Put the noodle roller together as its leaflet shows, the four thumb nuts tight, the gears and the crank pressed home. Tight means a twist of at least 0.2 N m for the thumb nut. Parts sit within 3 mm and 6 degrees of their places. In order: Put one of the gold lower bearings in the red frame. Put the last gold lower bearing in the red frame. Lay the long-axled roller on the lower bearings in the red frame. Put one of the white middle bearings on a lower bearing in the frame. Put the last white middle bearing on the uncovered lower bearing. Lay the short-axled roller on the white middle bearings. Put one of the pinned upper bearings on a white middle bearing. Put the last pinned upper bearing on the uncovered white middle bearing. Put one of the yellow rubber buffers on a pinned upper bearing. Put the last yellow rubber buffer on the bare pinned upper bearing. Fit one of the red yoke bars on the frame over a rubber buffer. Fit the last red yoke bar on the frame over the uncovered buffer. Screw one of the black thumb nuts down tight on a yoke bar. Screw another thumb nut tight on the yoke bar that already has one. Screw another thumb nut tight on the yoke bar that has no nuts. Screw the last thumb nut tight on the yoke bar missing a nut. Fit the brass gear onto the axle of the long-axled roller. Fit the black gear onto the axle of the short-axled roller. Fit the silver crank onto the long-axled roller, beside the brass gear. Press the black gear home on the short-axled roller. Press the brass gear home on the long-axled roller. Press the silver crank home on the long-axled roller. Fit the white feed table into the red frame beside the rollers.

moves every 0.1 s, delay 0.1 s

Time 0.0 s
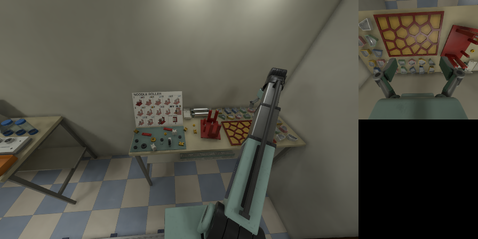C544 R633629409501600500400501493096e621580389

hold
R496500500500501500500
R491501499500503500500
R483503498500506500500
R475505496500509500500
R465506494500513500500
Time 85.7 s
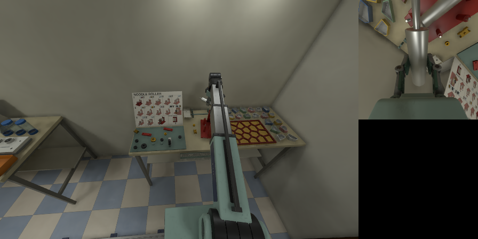C544 R562648449506599515432515428039e557596417

R508497477497524503500
R508497477497524503500
R508497477497524503500
R508497477497525503500
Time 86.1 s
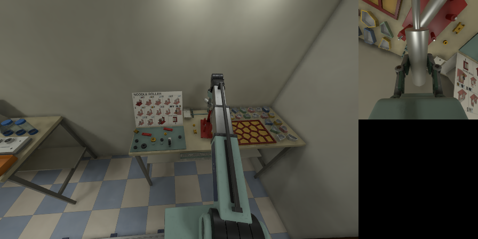C544 R565648441506599510414510451039e560596412

R508497477497525503500
R508497477497524503500
R508497477497524503500
R508498476497524503500
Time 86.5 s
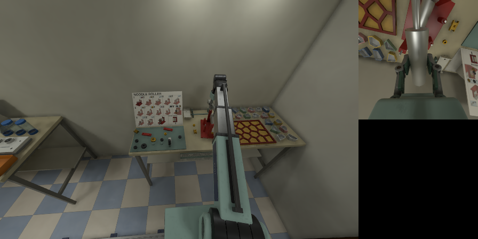C544 R567647435505600506404506472039e562595408

R508501474497524503500
R507504473497524503500
R506509476497521502500
R505512480498517502500
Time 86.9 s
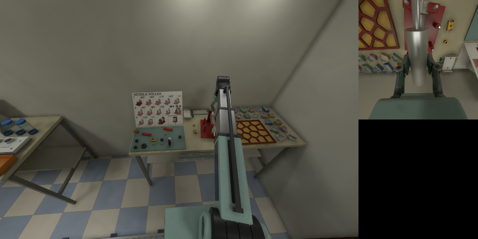C544 R570648427503600502400503498039e565596403

R503517487499511501500
R502519493
R501519497
R500517499
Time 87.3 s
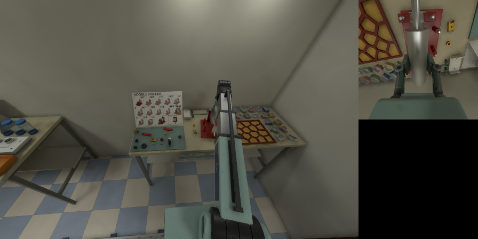C544 R571655423502600500401502510039e567602399

R500513499
R500509500
hold
hold
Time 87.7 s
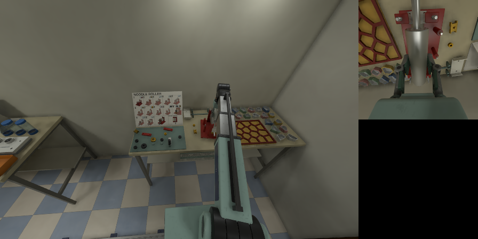C544 R571659423502600500401502510039e567605399

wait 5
R499499499
R499501499
R499503499
R500505499
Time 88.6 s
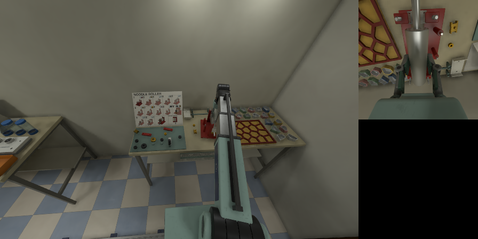C544 R571659423502600500401502510039e567606399

R500508499
R500511499
R500513499
R500514500
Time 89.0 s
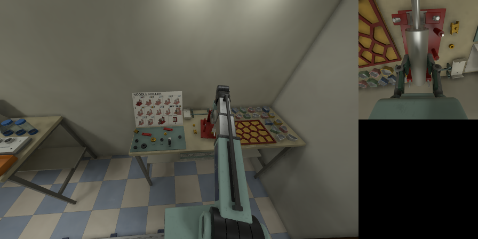C544 R571663423502600500401502510039e567609398

R500513500
R500511500
R500509499
R500508499
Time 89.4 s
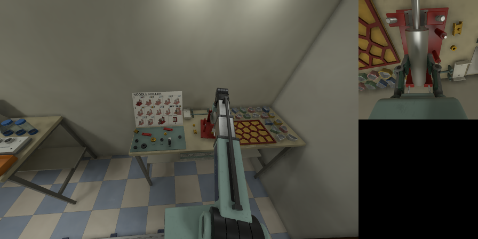C544 R571667423502600500401502510039e567613398

R500508500
R500507500
R500506500
R500505499
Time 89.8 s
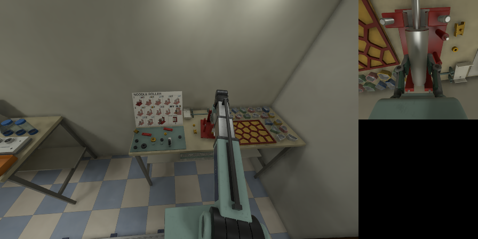C544 R571670423502600500401502510039e567615398

R500504499
R500503499
R500502500
hold
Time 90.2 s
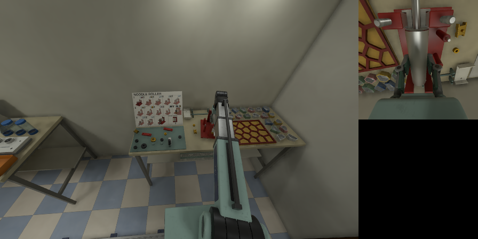C544 R571672423502600500401502510039e567617398

hold
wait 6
R500502500500500500514
R500502500500500500511
hold
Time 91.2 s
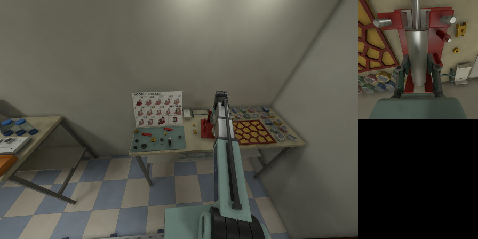C544 R571672423502600500401502510049e567617398

hold
R500500500
hold
hold
R500496500
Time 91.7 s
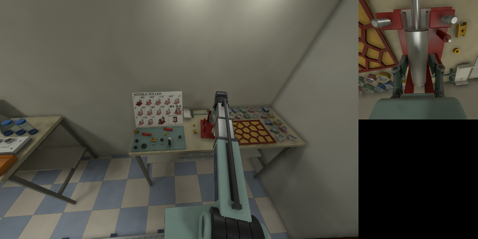C544 R571673423502600500401502510050e567617398

R500492500
R500486500
R499481500500500500497
R494475499
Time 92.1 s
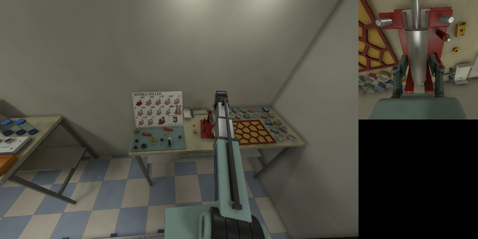C544 R571671423502600500401502510050e567616398

R487473498500499500490
R474474496500497500500
R461481493500494500500
R451495492500492500500
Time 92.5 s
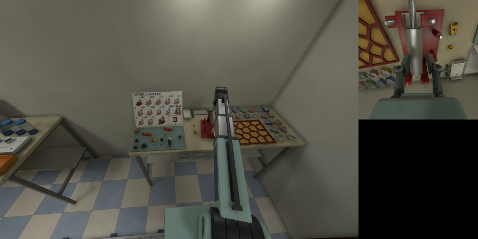C544 R568663422502600500400502509040e564609398

R447507491500490500500
R445517491500489500500
R446522491500489501500
R451528491500491501500
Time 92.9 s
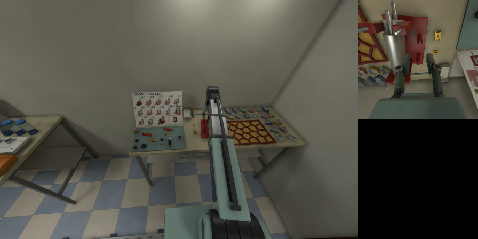C544 R552663420502600500400502500040e550609395

R458535493500493501500
R467544495
R475549497
R485543498500499500500
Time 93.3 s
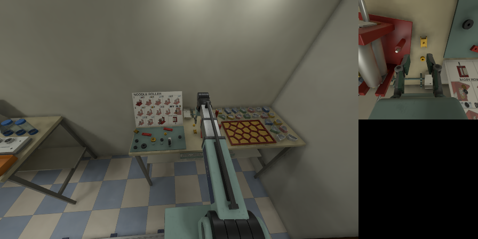C544 R538673417501600500400501491040e539618392

R492533498
R497522499
R500514499
R500509500
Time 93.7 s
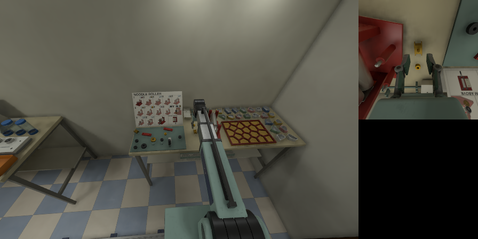C544 R534685417502600500401502490040e535628392

hold
hold
R500500500
hold
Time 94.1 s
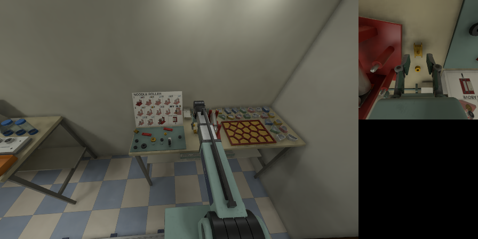C544 R534687417501600500401501490040e535630392

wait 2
R501504499
R501508499
R501515498
R501519499
R500521499
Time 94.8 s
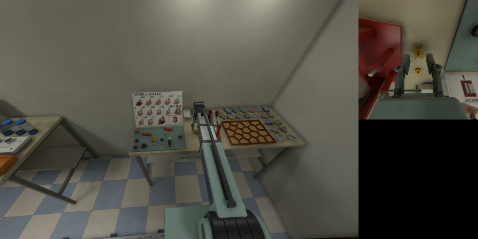C544 R534690416501600500401501490040e536631391

R500521500
R500517500
R500513500
R500508500
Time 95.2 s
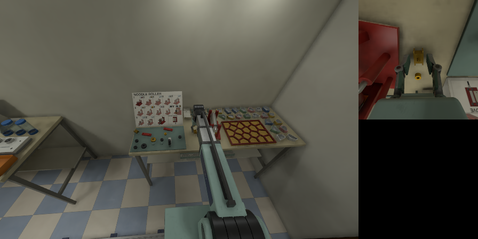C544 R534696416501600500401501490040e536636391

hold
hold
hold
R500500500500500500474
hold
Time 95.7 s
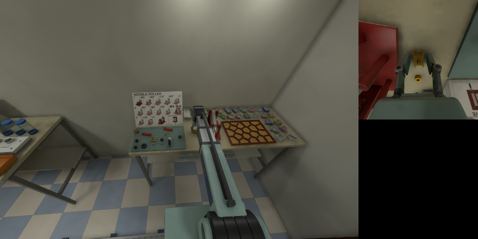C544 R534697416501600500401501490040e536638391

hold
hold
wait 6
R500494500
R500486500
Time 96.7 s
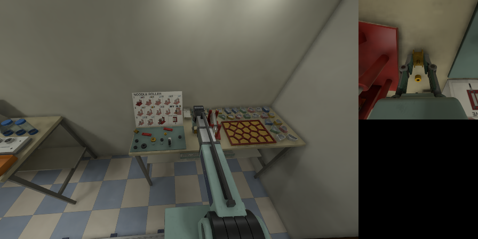C544 R534697416501600500401501490024e536638391

R500474500
R501464500
R500453500
R500446500500499500500
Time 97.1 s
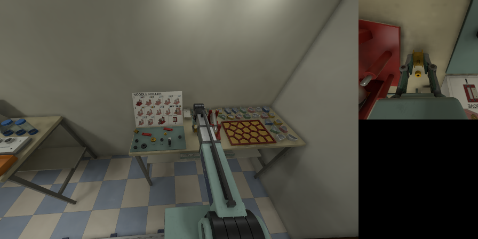C544 R534691416501600500401501490024e536633391

R500447502500495500500
R502453504500490500500
R505462508499484500500
R507468510499480500500
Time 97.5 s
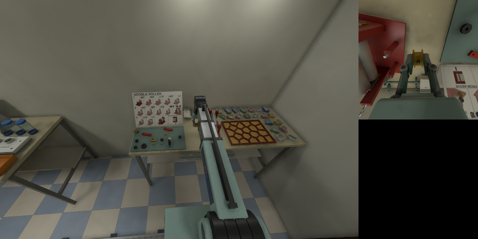C544 R534675417501600501401502486024e536619391

R509472513500477500500
R509474513500476500500
R509474513500475500500
R509474513500475500500
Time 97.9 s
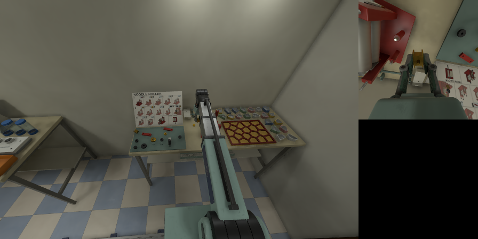C544 R537665421501600501408501461024e539610396

R508475514500475500500
R509475514500475500500
R512478515500476500500
R517482516500476500500
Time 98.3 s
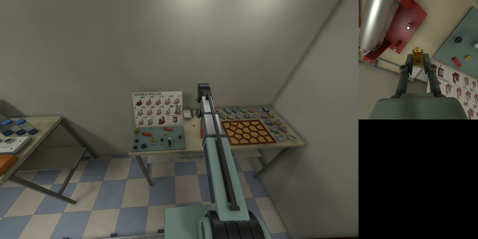C544 R540658424501600501420501440024e540604400

R523487518500476500500
R528492519500475500500
R532495519500475500500
R533496519500475500500
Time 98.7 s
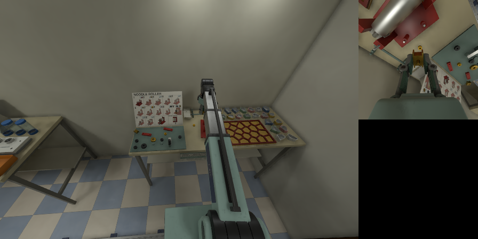C544 R547653430501600501441501419024e548600407

R533496519500475500500
R532496520500476500500
R532496520500475500500
R533496520501476500500
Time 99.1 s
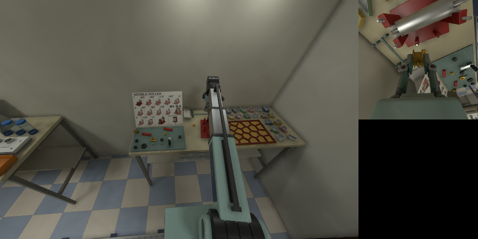C544 R557652436500600501464501407024e557599413

R536497518501478500500
R538500517501482499500
R534507513500488499500
R525514509
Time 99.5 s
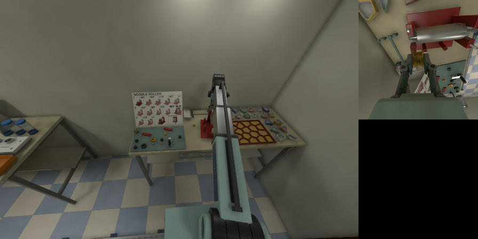C544 R568651442500600501487501401024e566598418

R515517504
R507517501
R503514500
R501511500
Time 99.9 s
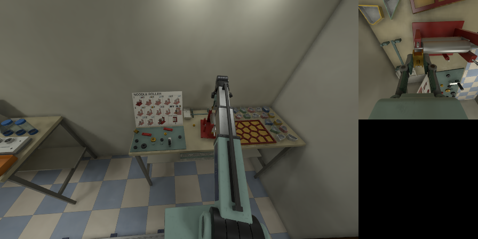C544 R573656444500600501490501400024e569603420

hold
hold
hold
R500500500
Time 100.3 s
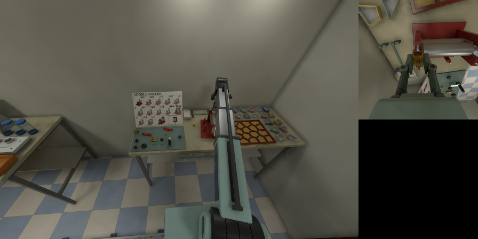C544 R574658444500600501490501400024e570604420

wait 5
R500500500
R500501500
R500502500
R500503500
R500503500
R500504500
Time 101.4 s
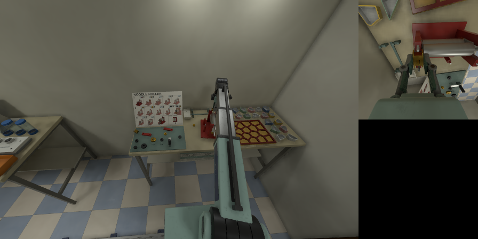C544 R574659444500600501490501400024e570605420

R500504500
R500506499
R500509499
R500512499
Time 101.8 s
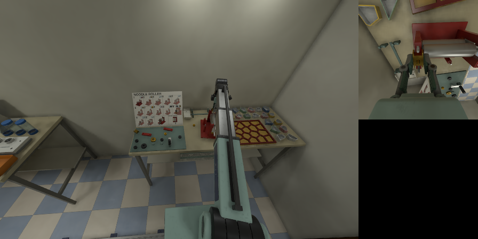C544 R574660444500600501490501400024e570606420

R501511499
R501508500
R501505500
hold
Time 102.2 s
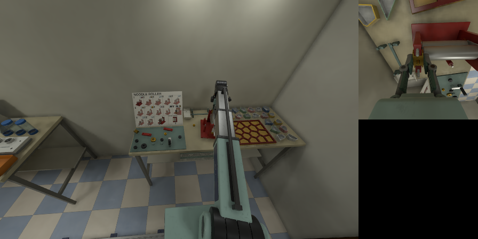C544 R574664443500600501490501400024e570609419

hold
R500502500500500500500
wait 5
R500501500
R500500500
hold
hold
R500500500500500500515
R500500500500500500512
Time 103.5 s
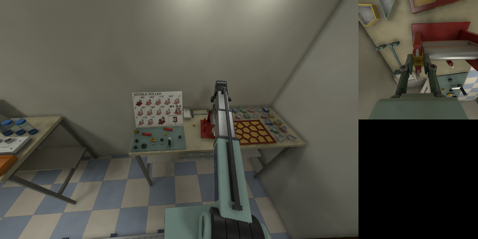C544 R574664443500600501490501400024e570609419

hold
hold
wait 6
R500496500
R500491500
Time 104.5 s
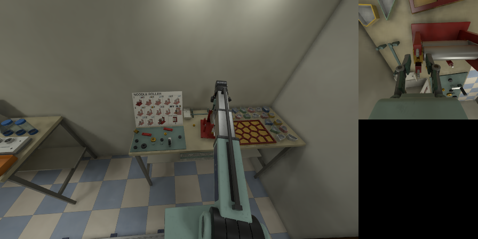C544 R574664443500600501490501400036e570609419

R500484500
R499479500
R499473500
R496470499500500500505
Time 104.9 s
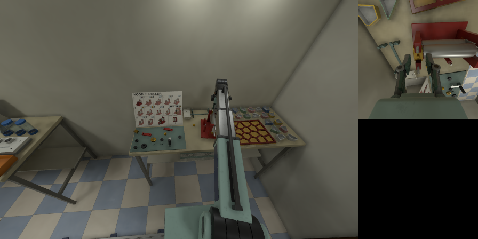C544 R574660443500600501490501400036e570606419

R481475493500501500500
R463484487500503500504
R448493482500504500500
R442496480500504500500
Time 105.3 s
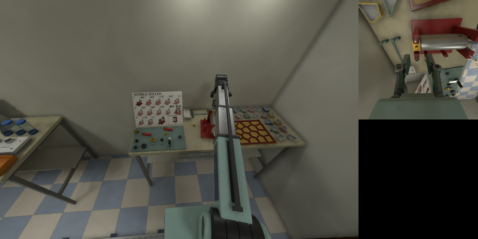C544 R569652442500600501489501401040e566599418

R440501482500504500500
R439504485500505500500
R437507488500506500500
R437508489500506501500
